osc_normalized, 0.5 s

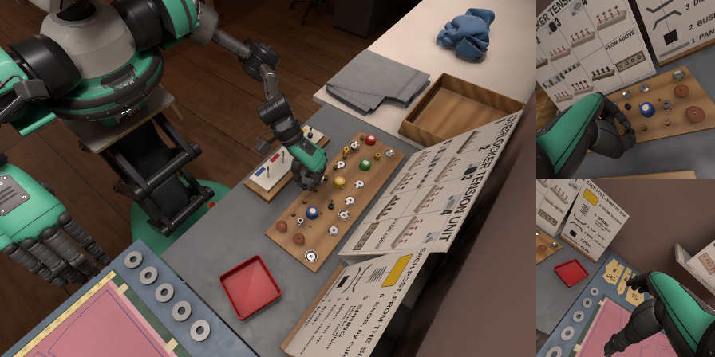R 452 -281 1122, 0 0 -100, 100 0 0, 96, tips 15 -12 123, 21 106 124, 4 106 125, -13 107 122, -28 104 102. L 565 160 862, 3 -11 -99, -97 -25 -1, 4, tips 15 -32 124, 16 -59 125, 6 -44 67, -10 -41 59, -21 -41 54. Base. Camera 793 -237 1525, -39 43 -81, 76 65 -3

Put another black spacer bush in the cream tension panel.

[0.000, 0.000, 0.000, 0.000, 0.000, 0.000, -1.00, 0.000, 0.000, 0.000, 0.000, 0.000, 0.000, 0.000, 0.000, 0.000, 0.000, 0.000, 0.000, 0.000, 0.000, 0.000, -0.506, 0.174, 0.240, 0.000, 0.000, 0.000, 1.00, -0.001, -0.027, -0.005, 0.002, 0.022, -0.010, 0.000, -0.007, -0.013, 0.003, -0.008, -0.009, -0.003, 0.000, -0.012, 0.000, 0.000, 0.000]
